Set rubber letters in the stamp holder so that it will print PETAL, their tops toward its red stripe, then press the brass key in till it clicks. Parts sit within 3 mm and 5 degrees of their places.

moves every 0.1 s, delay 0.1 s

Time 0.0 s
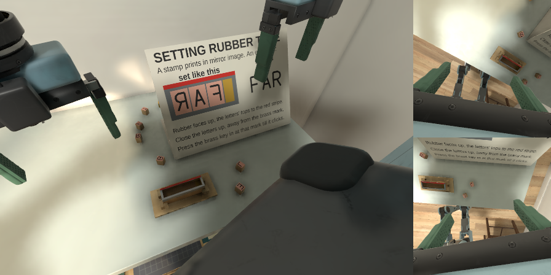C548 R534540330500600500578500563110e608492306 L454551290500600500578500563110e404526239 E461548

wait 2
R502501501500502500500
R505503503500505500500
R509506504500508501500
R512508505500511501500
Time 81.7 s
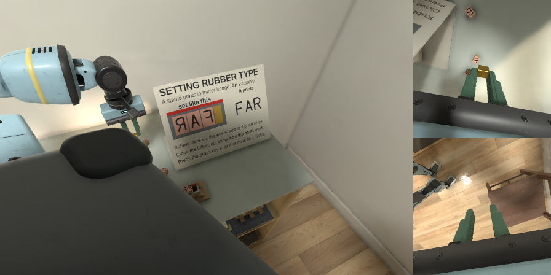C546 R616588228500600501598500522029e619558154 L443609355500600501405500470019e380538314 E542546

L542499457499544500500
L546504462499544499500
L548509467499544499500
L549513472500544500500
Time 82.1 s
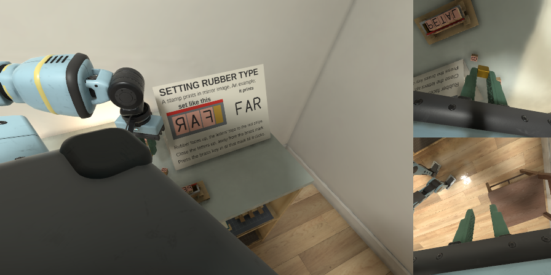C546 R616588228500600501598500522029e619558154 L462610338500600500406500535019e387543324 E542546

L551517476500544500500
L551520479499542500500
L550523481500537499500e552529529
L546526484500530499500e551526523
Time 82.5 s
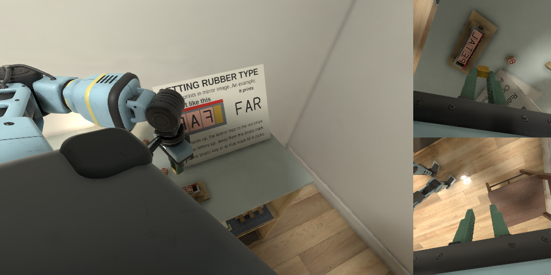C546 R616588228500600500598500522029e619558154 L484619329500600500444500583019e408556339 E542546

L532526489500520499500e536520513
L516525493500510500500
L505517497500504500500
L500510499
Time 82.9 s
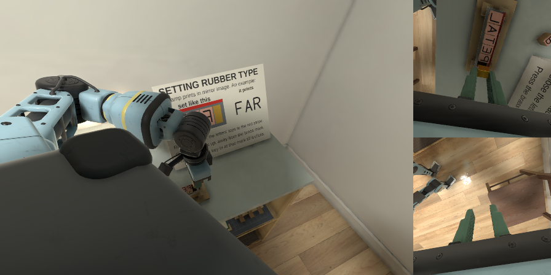C546 R616588228500600501598500522029e619557154 L493629325499600500462500592019e419563342 E542546

L500504500
L500501500
hold
hold
L498500499
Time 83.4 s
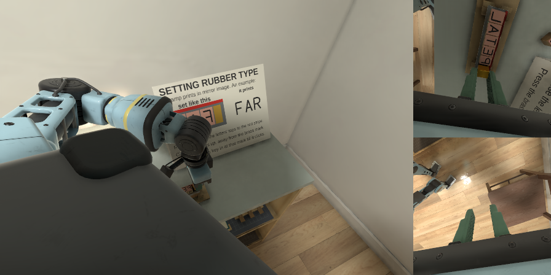C546 R616588228500600501598500522029e619557154 L493630325500600500462500592019e419564342 E542546

L496501499
L496502499
hold
L499503499
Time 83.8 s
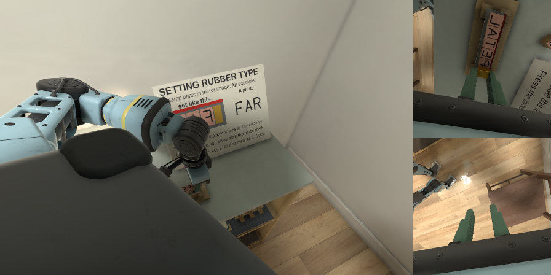C546 R616588228500600501598500522029e619557154 L492630325500600500462500592019e418563342 E542546

L499505499
L500506500
L500505500
L500503500
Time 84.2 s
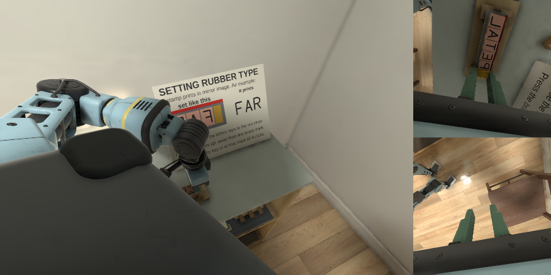C546 R616588228500600501598500522029e619557154 L492632325500600500462500592019e418564342 E542546

hold
L499500500500500500500
hold
hold
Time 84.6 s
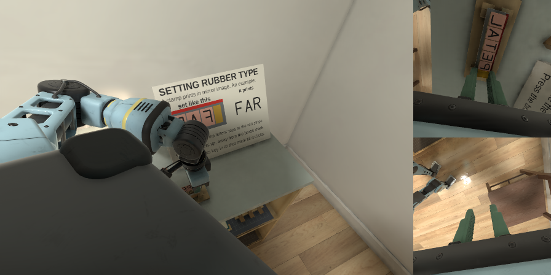C546 R616588228500600501598500522029e619557154 L492633325500600500462500592019e418564341 E542546

L500503500
L500506500
L500507499
L499508499
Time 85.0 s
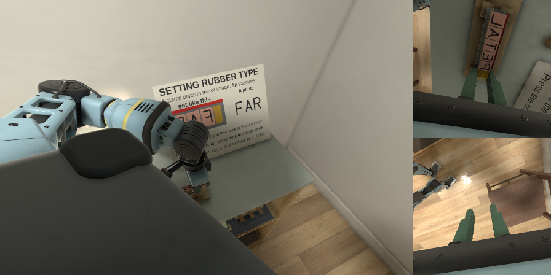C546 R616588228500600501598500522029e619557154 L492633325500600500462500592019e418565342 E542546

L499509499500500500500
L499508499
L499505499
L499503500
L499502500
hold
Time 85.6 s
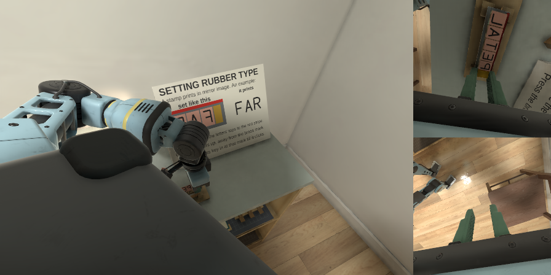C546 R616588228500600501598500522029e619557154 L492633325500600500462500592019e418565342 E542546

hold
L499502500500500500514
L499502499500500500510
hold
hold
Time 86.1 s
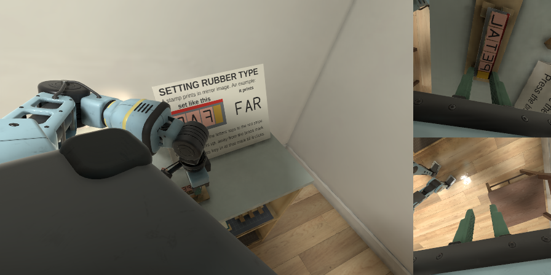C546 R616588228500600501598500522029e619557154 L492633325500600500462500592029e418565341 E542546

L500501500
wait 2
L500485500500500500531
L503468501
L511457508
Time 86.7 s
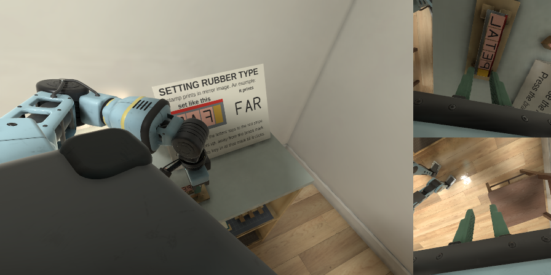C546 R616588228500600501598500522029e619557154 L492627325500600500462500592043e418563342 E542546

L519455515
L520463516
L516476513
L509489507
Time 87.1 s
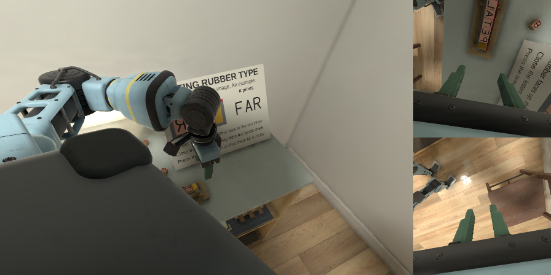C546 R616588228500600501598500522029e619557154 L500611331500600500462500592060e424558345 E542546

hold
hold
hold
hold
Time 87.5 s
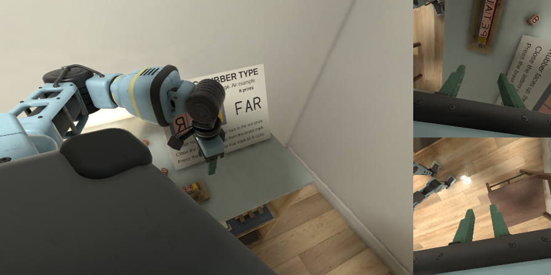C546 R616588228500600501598500522029e619557154 L500610331500600500462500592060e425558345 E542546

hold
hold
hold
hold
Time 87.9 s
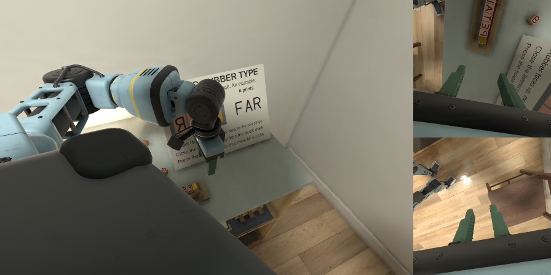C546 R616588228500600501598500522029e619557154 L500610331500600500462500592060e425558345 E542546

hold
hold
hold
hold
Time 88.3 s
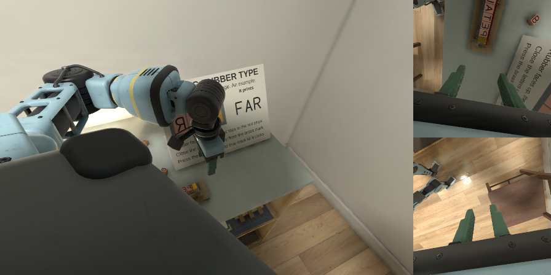C546 R616588228500600501598500522029e619557154 L500610331500600500462500592060e425558345 E542546

done
